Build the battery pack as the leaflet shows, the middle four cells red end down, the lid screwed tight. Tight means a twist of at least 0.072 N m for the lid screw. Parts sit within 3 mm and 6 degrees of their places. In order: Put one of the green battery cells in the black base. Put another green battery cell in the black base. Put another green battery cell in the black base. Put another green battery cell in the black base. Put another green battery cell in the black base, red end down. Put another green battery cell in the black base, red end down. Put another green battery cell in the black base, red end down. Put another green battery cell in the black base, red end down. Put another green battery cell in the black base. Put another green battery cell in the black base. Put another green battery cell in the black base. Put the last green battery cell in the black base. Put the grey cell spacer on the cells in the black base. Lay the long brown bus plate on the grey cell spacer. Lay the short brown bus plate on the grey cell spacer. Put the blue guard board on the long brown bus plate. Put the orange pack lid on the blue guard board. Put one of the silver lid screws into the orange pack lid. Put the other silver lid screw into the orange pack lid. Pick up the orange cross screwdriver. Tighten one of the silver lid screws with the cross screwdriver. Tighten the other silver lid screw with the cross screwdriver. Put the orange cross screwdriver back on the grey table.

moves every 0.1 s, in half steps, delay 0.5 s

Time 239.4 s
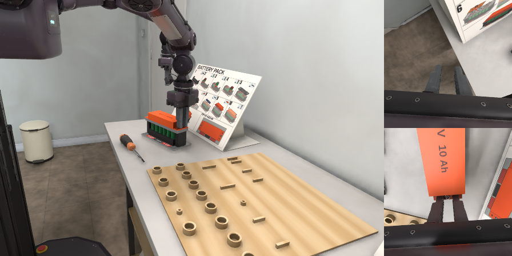C520 R493573464500600500570500571016e469471401 L472554560500600500488500401023e402459566

R370500491502518502500
R380502494504516502500
R398518493504514504500
R426532494502512504500
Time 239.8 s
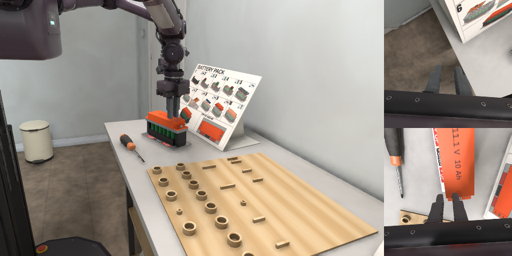C520 R482565464500600501574499568016e469467395 L472554560500600500488500401023e402458566

R456548495
R480556498e499530514
R494554497e497528514
R498540498e497522508
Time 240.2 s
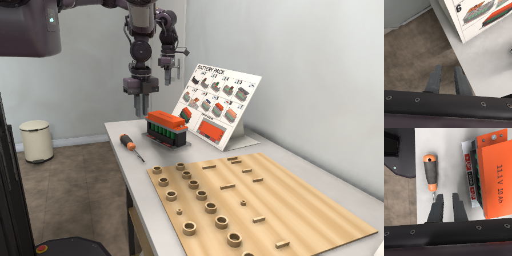C520 R454565463498600504582499558019e470470393 L471554560500600500488500401023e402458566

R498518498
hold
hold
hold
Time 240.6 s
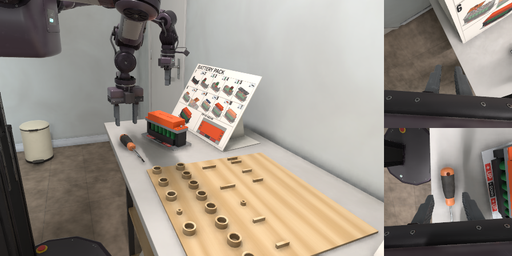C520 R444575463497600505585500553051e469477396 L472554560500600500488500401023e402458566

hold
hold
hold
hold
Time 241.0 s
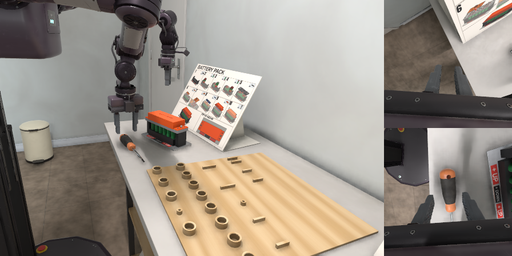C520 R443580463497600505585500553051e469480396 L472554560500600500488500401023e402458566

R500514498
R502532498500498500500
R500540500
R498538498
R498536498
R498530498
R498518498
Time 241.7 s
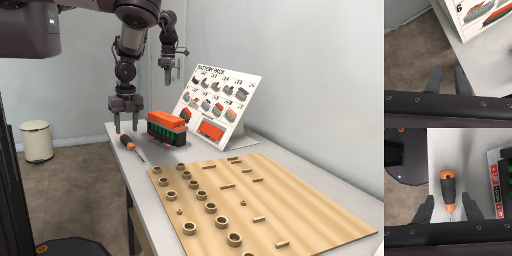C520 R444581463497600505584500553051e469481397 L472554560500600500488500401023e402458566

hold
hold
R500498498500500498460
R500498498500500498460
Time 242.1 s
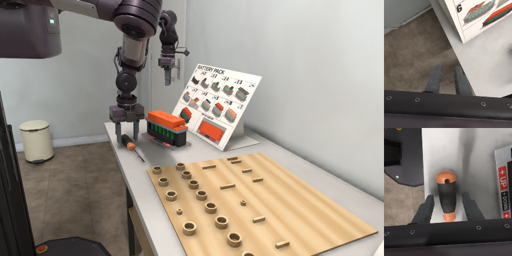C520 R444590463496600505584501554051e468486398 L472554560500600500488500401023e402458566

R498498498500500500460
R498498498502500500460
R500498498502500500467
R498500498500500500500
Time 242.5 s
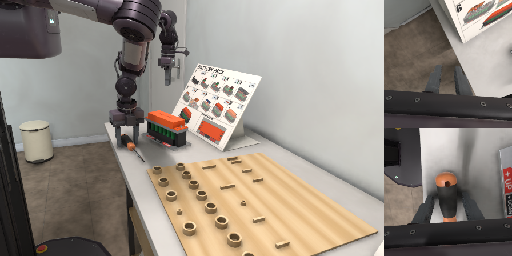C520 R444593463497600505584500554051e468488398 L472554560500600500488500401023e402458566

R498500498
hold
hold
hold
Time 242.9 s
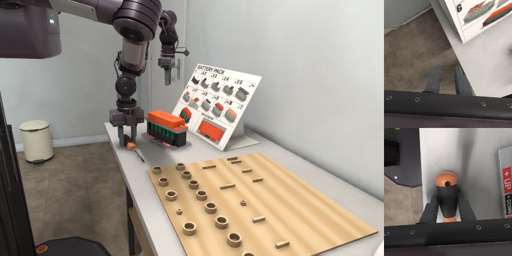C520 R444593463497600505584500554033e468488398 L472554560500600500488500401023e402458566

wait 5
R498478496 L498486476500498500529
R496450496 L499474448
R498416498e509450493 L500458418500496500500
R498392498e509438491 L501446396500492500500
R502380498e505432486 L500440383502492500500e531464471
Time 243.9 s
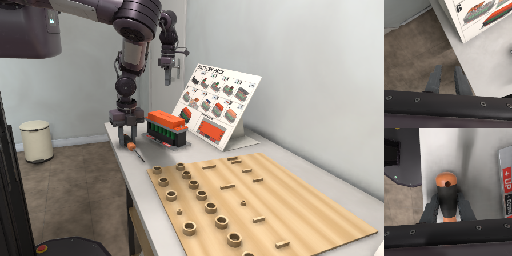C520 R444593463497600505584500554033e468488398 L472554560500600500488500401023e402458566

R508382499502500502500e502424480 L500440381500492500500e536452462
R518400504516504506500e500440444 L500442381500492500500e537446454
R523422512533510511500e492476401 L500442381500492500500e538442446
R524440517548514519500e482512367 L500440379500492500500e539444438
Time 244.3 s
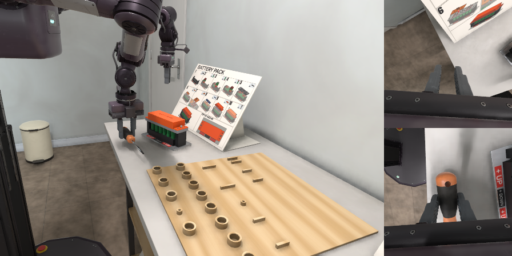C520 R444582463497600505584500554033e469482396 L472549550500600499490499400030e403456565

R526452517560516522500e465536352 L503438378500492500500e535444431
R530456517564516523500 L500440379500492502500e534450427
R534456520564516523500 L500442383498492502500e528450420
R538456522564518523500 L500442387498492500500e526458420
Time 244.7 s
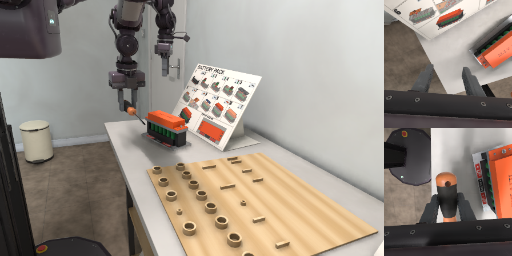C520 R446558464496599510585498553033e469467389 L472537524501600500496500400052e409446558

R540456520564518523500 L499446397500494500500e526470424
R542456520564518523500 L498458419500496500500e517476435
R544456519564518523500 L500472446498496500500e505478450
R543456516562518523500 L498486476e501486474
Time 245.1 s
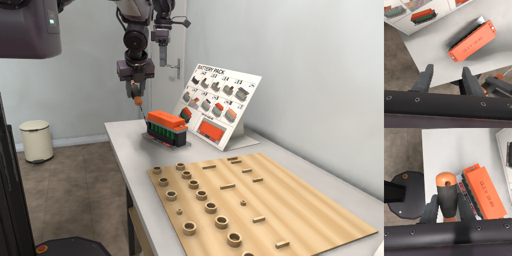C520 R452546467485585551591492541033e462472359 L472523498500600501503501400052e416434543

R539458512558516520500
R529468509545514515500
R519480506531510509500
R508490503517504506500
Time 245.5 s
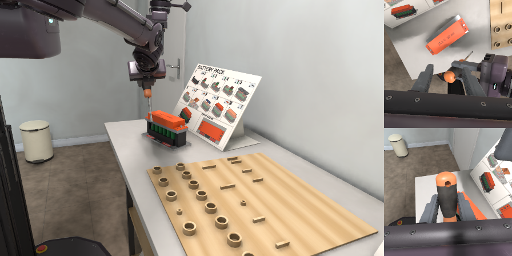C520 R462536471483548586597492524033e449482343 L472512475500600501508501400052e419426527

R500496500
hold
hold
hold
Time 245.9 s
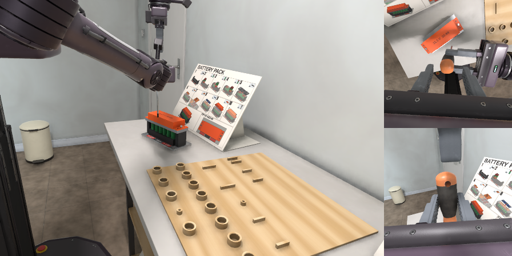C520 R471528473490508599599498510033e445491341 L472511472500600500509500400052e419423525

hold
R495498506
R495498508 L498500504
hold
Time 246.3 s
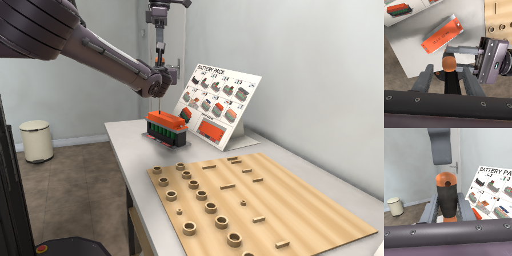C520 R472526473491500600600500509033e444493341 L472511472500600500509500400052e419424524

hold
hold
L496520502
L496544502
L496558502
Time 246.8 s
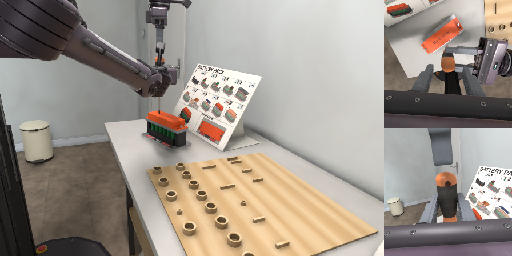C520 R472526474491500600600500509033e445493342 L472511472500600500509500400052e419424525

L498562502
L496558502
L496548502
L496526500
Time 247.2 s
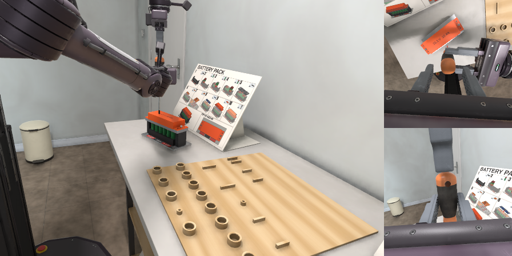C520 R472526474491500600600500509033e445493342 L472514472500600500509500400052e420424525

L496506500
hold
L496498502500500500460
L498498502500500500460
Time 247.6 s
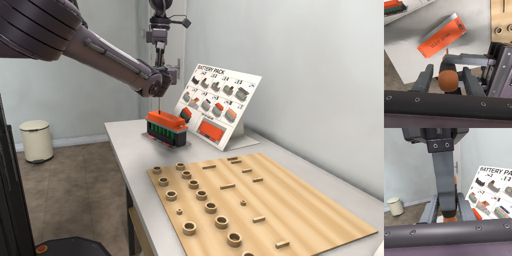C520 R472527474491500600600500509033e445493342 L472527472500600500509500400052e424431526

L498500502500500500460
hold
L496498502500500498464
L496498502
L496498502500500500500
